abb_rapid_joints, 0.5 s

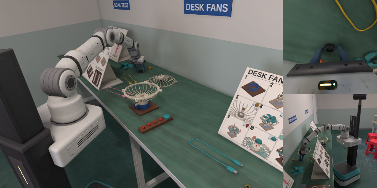R joints -7 73 46 0 43 0, 860 98 21, 31 3 -95, -12 99 0, 54. Torso joints 523. Base. Camera -437 -687 603, 75 46 -46, 47 -87 -11
MoveAbsJ [-7.0,72.6,45.9,-0.3,43.2,0.3], vmax, fine, tool0;
g_MoveTo 53.7;
Set_torso [522.8];
Set_base [0.0,0.0,0.0];

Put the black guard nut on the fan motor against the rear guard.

MoveAbsJ [-7.0,72.5,46.1,-0.1,43.1,0.1], vmax, fine, tool0;
g_MoveTo 31.7;
Set_base [0.1,0.0,0.0];
